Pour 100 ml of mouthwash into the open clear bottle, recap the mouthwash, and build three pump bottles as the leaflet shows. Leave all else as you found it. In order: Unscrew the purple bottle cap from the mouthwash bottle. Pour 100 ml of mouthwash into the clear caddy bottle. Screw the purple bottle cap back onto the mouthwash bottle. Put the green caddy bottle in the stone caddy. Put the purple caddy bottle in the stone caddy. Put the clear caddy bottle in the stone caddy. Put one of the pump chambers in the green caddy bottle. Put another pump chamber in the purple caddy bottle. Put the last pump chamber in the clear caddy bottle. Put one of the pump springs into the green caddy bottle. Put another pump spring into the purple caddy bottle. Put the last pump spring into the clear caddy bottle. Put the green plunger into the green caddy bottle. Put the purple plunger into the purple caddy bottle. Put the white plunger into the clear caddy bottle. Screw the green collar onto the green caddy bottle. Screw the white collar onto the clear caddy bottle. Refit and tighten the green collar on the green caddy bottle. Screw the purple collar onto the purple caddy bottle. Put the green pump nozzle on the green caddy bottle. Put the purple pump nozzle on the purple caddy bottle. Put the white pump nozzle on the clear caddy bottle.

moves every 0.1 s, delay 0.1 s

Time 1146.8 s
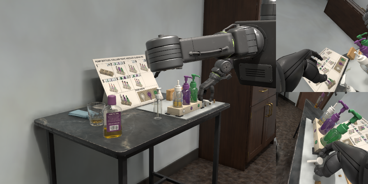C512 R590587623500600500403500476036t512515604i520564605m505564605r491533555l482533550e678511643 L520542570492577564509564424025t506479604i517421605m505463553r491464547l482465542e519513451

hold
hold
hold
Rt501504501i500496501m500495500
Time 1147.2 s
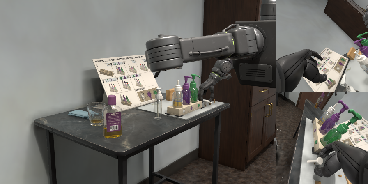C512 R590587623500600500403500476036t512515604i520564605m505564605r491533555l482533550e678511643 L520542570492577564509564424025t506479604i517421605m505463553r491464547l482465542e519513451

Ri500496501
Rt501504500i500495500m500495500
Rt500505500i500493500m500495500
Rt500505500i500493500m500495500
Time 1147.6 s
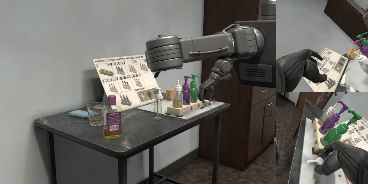C512 R590587623500600500403500476026t513519604i520558606m505558605r491533555l482533550e678511643 L520542570492577564509564424025t506479604i517421605m505463553r491464547l482465542e519513451

Ri500494500m500495500
Rt500504500i500493500m500494500
Rt500505500i500498500m500494500
Rt500505500i500498499m500500499
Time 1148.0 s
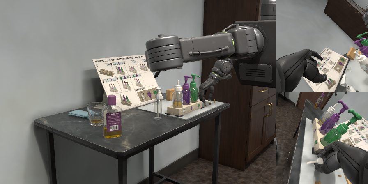C512 R590587623500600500403500476017t513524605i520552607m505553606r491533555l482533550e678511643 L520542570492577564509564424025t506479604i517421605m505463553r491464547l482465542e519513451

Rt500504499i499494498m500497498
Rt500509497i499491497m500494497r500501498l500500499
Rt501514495i498489497m500491497r500500497l501500498
Rt502515495
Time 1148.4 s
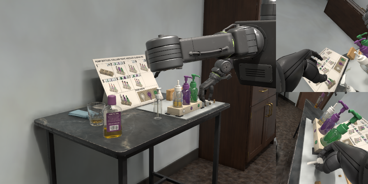C512 R590587623500600500403500476014t512525604i521551606m505553605r491534554l482533549e678511643 L520542570492577564509564424025t506479604i517421605m505463553r491464547l482465542e519513451

Rm500492497r500500498l501501498
Rr500500498l501500498
Rr500500498
R501495499r500500498l500500498
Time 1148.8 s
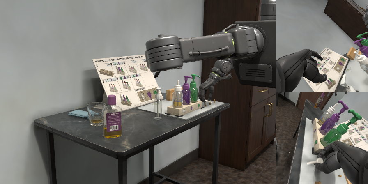C512 R590587623500600500403500476014t513525604i520551606m505553606r492534551l483533546e678511643 L520542570492577564509564424025t506479604i517421605m505463553r491464547l482465542e519513451

R501482499
R501466499r500500498l500500498
R501450500
R500439500
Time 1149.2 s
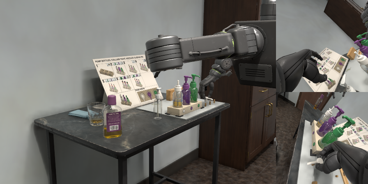C512 R590578623500600500403500476014t513525604i520551606m505552605r492533549l482533544e681509642 L520542570492577564509564424025t506479604i517421605m505463553r491464547l482465542e519513451

R500433499r500501498l500501499
R499431498
R498431496e504481497
R492436492
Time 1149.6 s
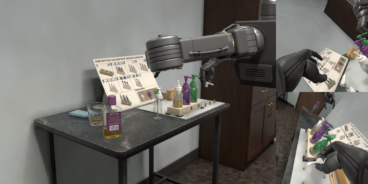C512 R590557623500600500403500476014t513525604i520551606m505552605r492534548l482534543e685504640 L520542570492577564509564424025t506479604i517421605m505463553r491464547l482465542e519513451

R479445482
R466459472499500499500
R455476464499500498500
R450488460498500498500
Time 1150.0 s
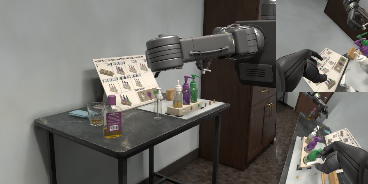C512 R581542616501600500403501476014t513525604i520551606m505552605r492534548l482534543e674496643 L520542570492577564509564424025t506479604i517421605m505463553r491464547l482465542e519513451

R447496457e427476507
R447499456e427479502
R447499455499500500500e426480496
R447500456498500500500e427485491
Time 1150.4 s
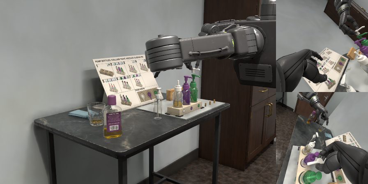C512 R564541602503600498403503476014t513525604i520551606m505552605r492534548l482534543e651489644 L520542570492577564509564424025t506479604i517421605m505463553r491464547l482465542e519513451

R448501457498500500500
R455505462
R470514474499500500500
R484519486
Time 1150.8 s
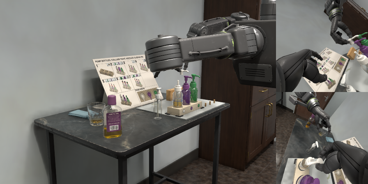C512 R549543590505600497403504476014t513525604i520551606m505552605r492534548l482534543e631486640 L520542570492577564509564424025t506479604i517421605m505463553r491464547l482465542e519513451

R495516495
hold
R501503500
R501501500500500501500
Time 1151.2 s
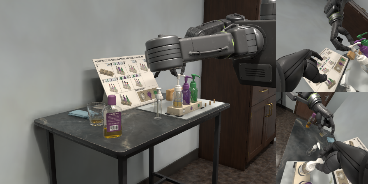C512 R547547589505600497403504476014t513525604i520551606m505552605r492534548l482534543e628488639 L520542570492577564509564424025t506479604i517421605m505463553r491464547l482465542e519513451

hold
hold
hold
hold
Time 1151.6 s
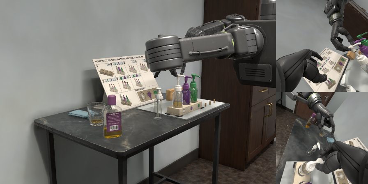C512 R547547589504600497403503476014t513525604i520551606m505552605r492534548l482534543e628488639 L520542570492577564509564424025t506479604i517421605m505463553r491464547l482465542e519513451

hold
hold
hold
hold
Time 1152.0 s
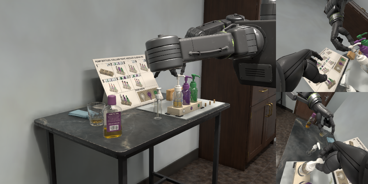C512 R547547589504600497403503476014t513525604i520551606m505552605r492534548l482534543e628488639 L520542570492577564509564424025t506479604i517421605m505463553r491464547l482465542e519513451

R502500500501505502500
R502502500502508503500
R502503500502508503500
R502504500
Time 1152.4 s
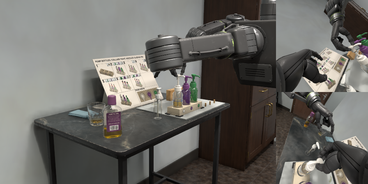C512 R547547589502600498402501482014t513525604i520551606m505552605r492534548l482534543e628488639 L520542570492577564509564424025t506479604i517421605m505463553r491464547l482465542e519513451

R502505500
R501506500
hold
hold
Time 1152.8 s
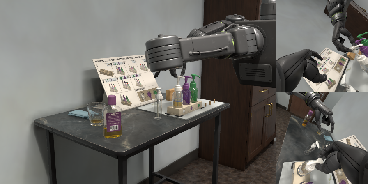C512 R547549589501600498401501484014t513525604i520550606m505552605r492534548l482534543e628489640 L520542570492577564509564424025t506479604i517421605m505463553r491464547l482465542e519513451

hold
hold
hold
hold
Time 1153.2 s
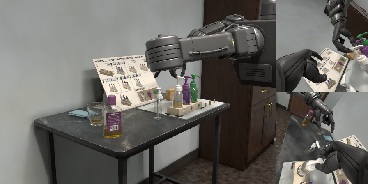C512 R547549589501600498401501484014t513525604i520550606m505552605r492534548l482534543e628489640 L520542570492577564509564424025t506479604i517421605m505463553r491464547l482465542e519513451

hold
hold
hold
hold
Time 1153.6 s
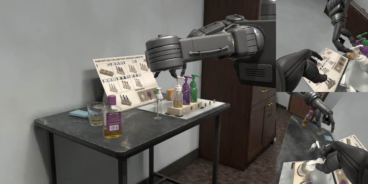C512 R547549589501600498401501484014t513525604i520550606m505552605r492534548l482534543e628489640 L520542570492577564509564424025t506479604i517421605m505463553r491464547l482465542e519513451

R502504500
R502507500e498500499
R502509500
R501510500
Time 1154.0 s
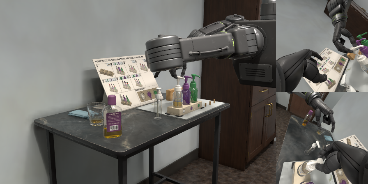C512 R548550589501600498401500484014t513525604i520550606m505552605r492534548l482534543e628489639 L520542570492577564509564424025t506479604i517421605m505463553r491464547l482465542e519513451

R501511500
R501511501
hold
hold
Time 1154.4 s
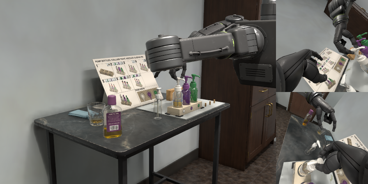C512 R547551588500600498401500484014t513524604i520550606m505552605r492534548l482534543e627489639 L520542570492577564509564424025t506479604i517421605m505463553r491464547l482465542e519513451

R502504501
R501501501t502516495i499492497m499494498r500501499l500501499
R501499501
R501498501
